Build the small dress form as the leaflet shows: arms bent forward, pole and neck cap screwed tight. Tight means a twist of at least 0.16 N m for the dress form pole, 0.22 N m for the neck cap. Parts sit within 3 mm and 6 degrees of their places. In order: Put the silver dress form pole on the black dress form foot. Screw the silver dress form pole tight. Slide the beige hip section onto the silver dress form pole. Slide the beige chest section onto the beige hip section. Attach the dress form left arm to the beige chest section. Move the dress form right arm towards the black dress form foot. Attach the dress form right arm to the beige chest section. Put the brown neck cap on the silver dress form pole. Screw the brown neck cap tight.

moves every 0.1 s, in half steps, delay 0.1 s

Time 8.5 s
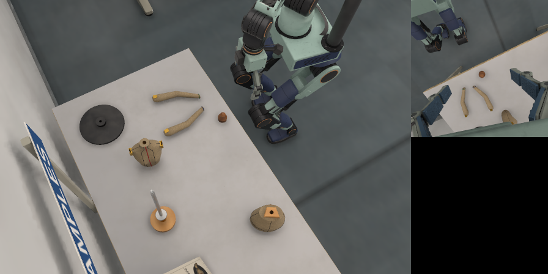C564 R536771433500600500531500405138e581673503

hold
R500498500
R500490500e500490500
R500478500e500478500
R500468500e500466500
R500460500e500460500
R500450500e502456501
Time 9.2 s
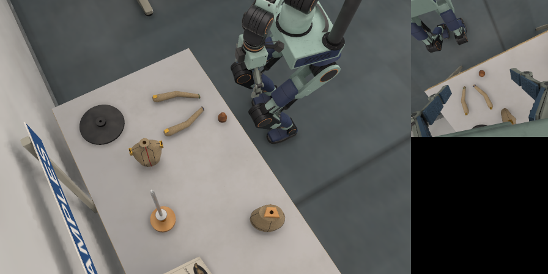C564 R536767433500600500531500405138e581669503

R500446500e502456501
R500454500e500458500
R500458500e500458500
R500460500e498458499
R500458500e500458500
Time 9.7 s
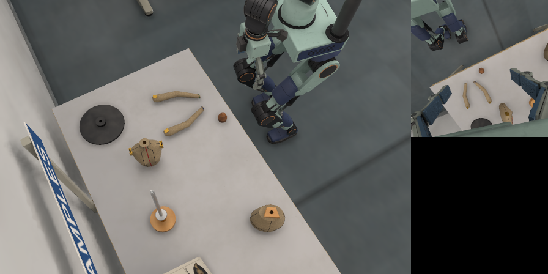C564 R536754433500600500531500405138e581657504

R500458500e500460500
R500460500e500460500
R500462500e498460499
R500460500e500458500
R500458500e500458500
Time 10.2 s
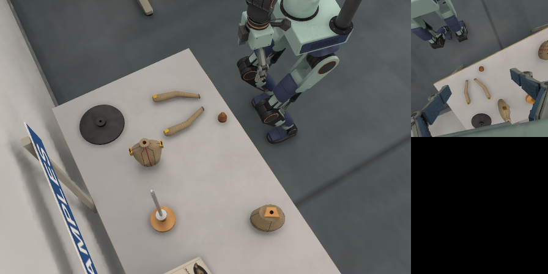C564 R536743433500600500531500405138e581646504

R500460500e500460500
R500462500e500460500
R500460500e500458500
R500458500e500458500
R500458500e500458500
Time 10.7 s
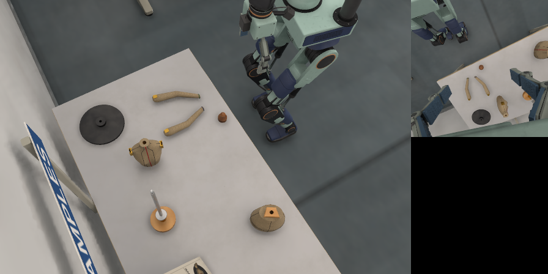C564 R536732433500600500531500405138e581635504

R500458500e500458500
R500460500e500458500
R500462500e498458499
R500470500e497460497
R500478500e498468496
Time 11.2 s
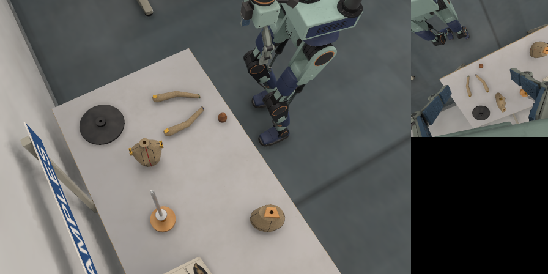C564 R536721433500600500531500405138e581623503

R500488500e500482497
hold
hold
hold
hold
hold
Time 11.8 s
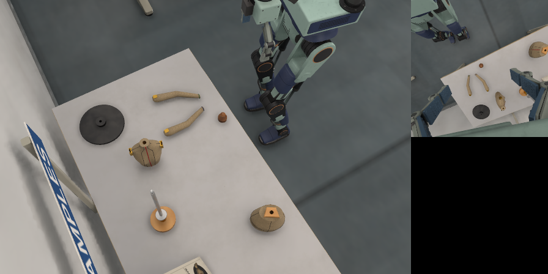C564 R536718433500600500531500405138e581619503

B503502501
B509507504
B518513509
B527519513
B535525517
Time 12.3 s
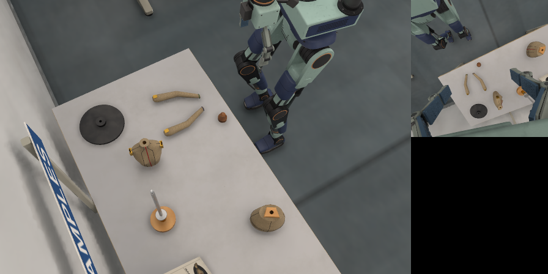C564 R534717427500600499533500406138e579619499

B540530519
B544533521
B547536523
B549537524
B546535522
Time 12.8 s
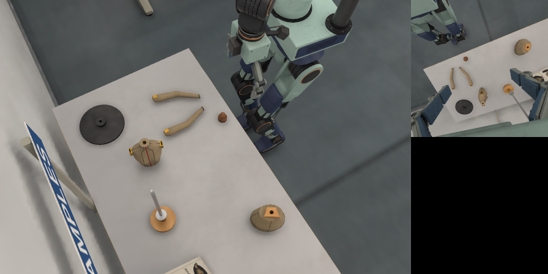C564 R525718398500600500540500408138e565619475

B543532521
B540529520
B534524516
B527520513
B518514509
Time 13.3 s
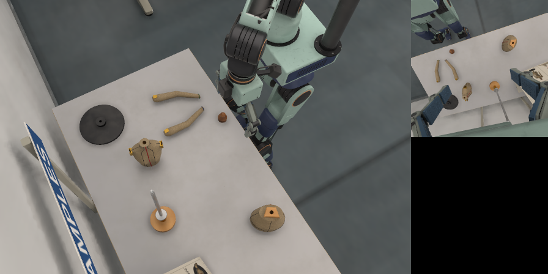C564 R519718371500600500546500411138e553619449

B509507505
hold
hold
hold
hold
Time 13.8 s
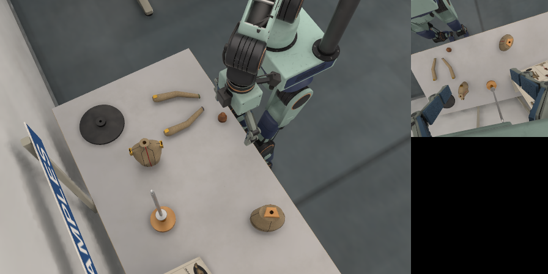C564 R519718367500600500548500412138e550619443

R499500498500500500460
R490502490500500500460
R478506482500498500460
R463510471500498500460
R453514464500496500460
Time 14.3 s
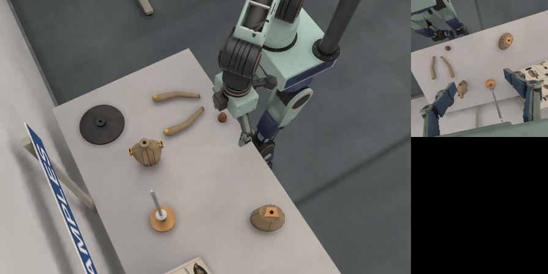C564 R515718364500600500548500412109e549619441

R443516458500496500460
R435520455500496500460
R431520453498496501473
R431518453498496501500
R433518452498496501500
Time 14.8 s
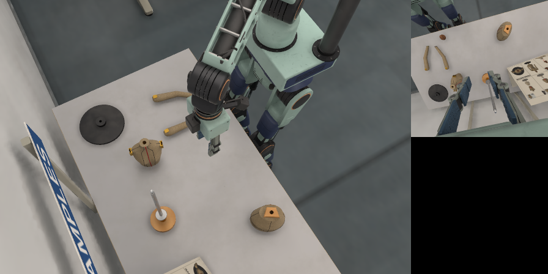C564 R499723352500600500551500414046e539625427

R434520450498496501500
R433520452498496501500
R434520450498496501500
R434516450498496501500
R434516450498496501500
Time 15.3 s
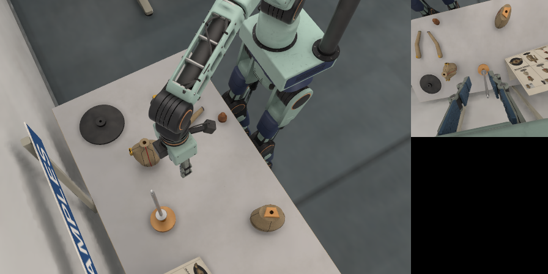C564 R481728339501600501555500416046e527637412

R438514455498496501500
R446514462
R459510469498498501500
R472508479
R487504490498498501500
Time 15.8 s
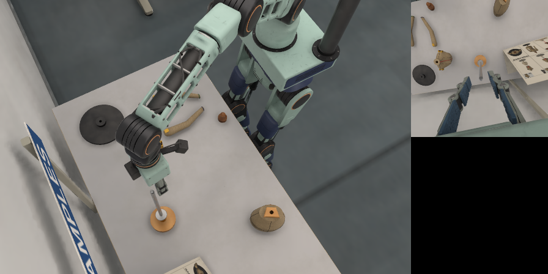C564 R467732328501600500557500418046e516654401

hold
hold
hold
R499500498
R499504498500500500484
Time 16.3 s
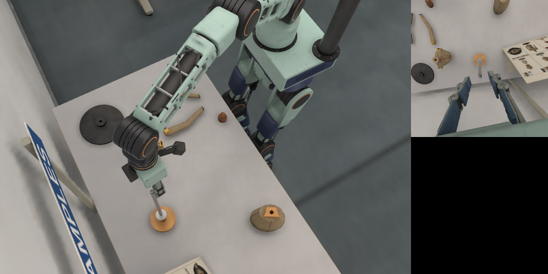C564 R466732328500600500558500418046e515656400

R496512498
R493524495
R489534493
R489544493
R489548493
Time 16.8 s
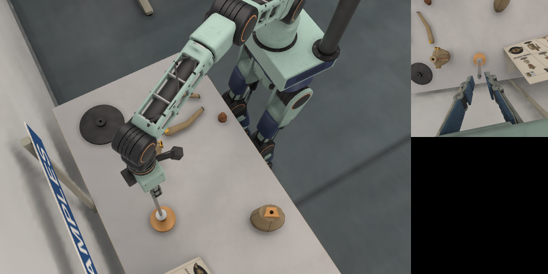C564 R464738326500600500558500418030e514659398

R492550496
R496554498
R498552501
R498548501
R500540500
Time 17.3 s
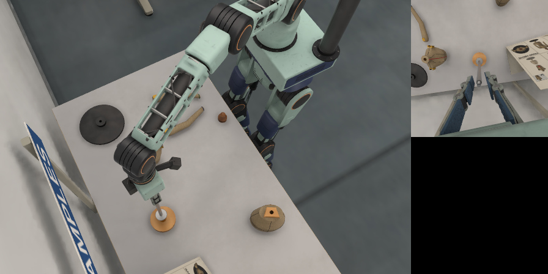C564 R462752326500600500558500418030e512664396

R500530500
R501520502
R500508500
hold
hold
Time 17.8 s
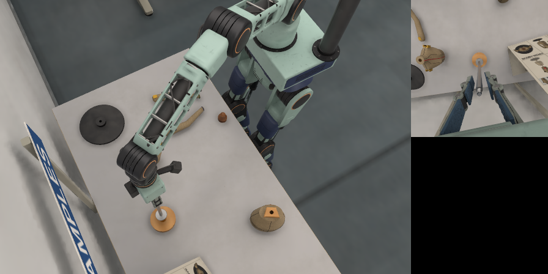C564 R462757326500600500558500418030e511666396

hold
R503500500500500500490
R504500502
R506500501
R503500500500500503500
hold
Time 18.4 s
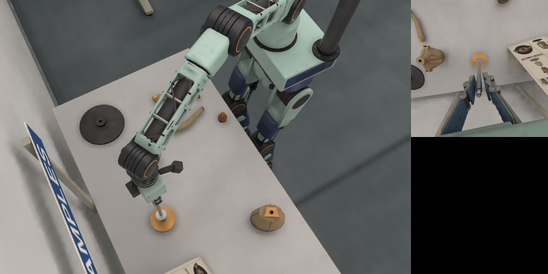C564 R463757326500600500558500418020e512665396

hold
hold
R502500499500500500480
hold
hold
hold
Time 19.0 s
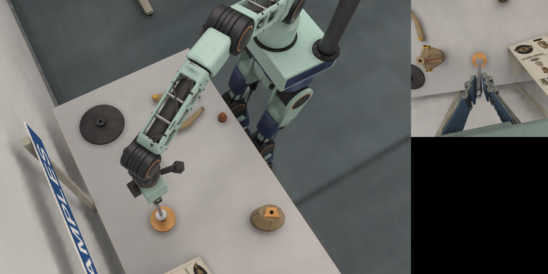C564 R464757326499600500558500418012e512664396

hold
hold
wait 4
R500494500
R500488500
R500480500
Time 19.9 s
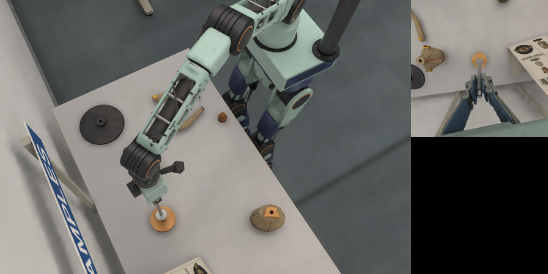C564 R464757326499600500558500418011e512664396

R500476500
R503472500
R503472500
R502470499
R500470500
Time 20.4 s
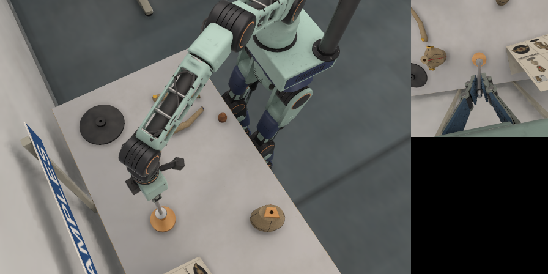C564 R464751326499600500558500418011e513662397

R500470500
R500474500
R500480500
R497488500
R498492501
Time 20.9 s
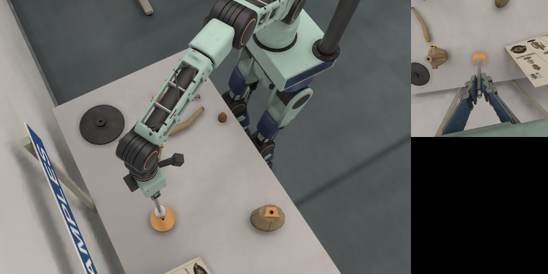C564 R464744326499600500558500418011e514660397

hold
hold
hold
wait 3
R491498508500496500500
R477498516500494500500
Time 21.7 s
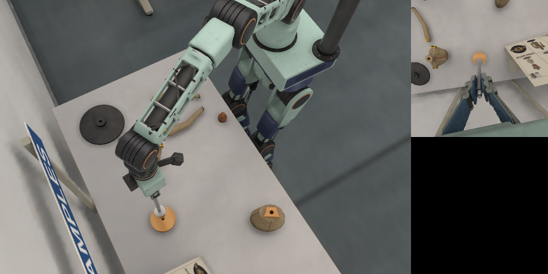C564 R464744326499600500558500418011e514660398

R462498526500490497500
R453498531500486497500
R444498535500482500500
R439496542498480501500
R441500548500480500500
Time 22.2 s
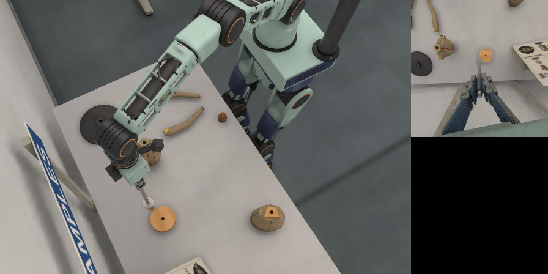C564 R451744334500600500568500427011e508662401

R442502549500480500500
R446502551501478502500
R449500554501478502500
R450498553501480502500
R449500554500480500500
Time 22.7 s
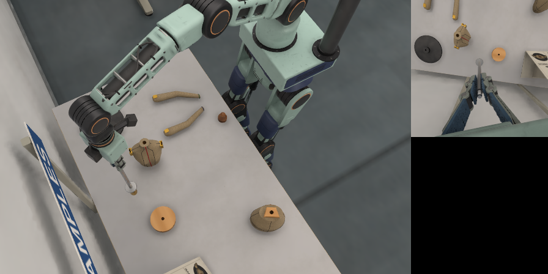C564 R437744348500600500581500442011e500663408

R451502557500478500500
R455504562500478500500
R458500565501480502500
R458498565501480502500
R456498566500478500500
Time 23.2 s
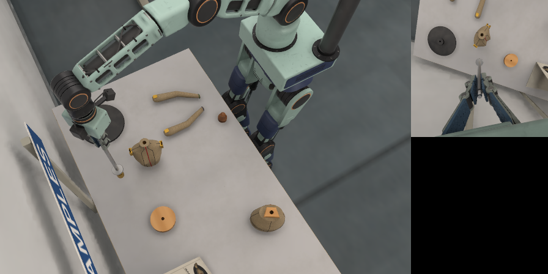C564 R424745364500600500591500459011e494662416

R456500564502478499500
R460500566502478499500
R466500566500478500500
R469498569500476503500
R469500569501476502500
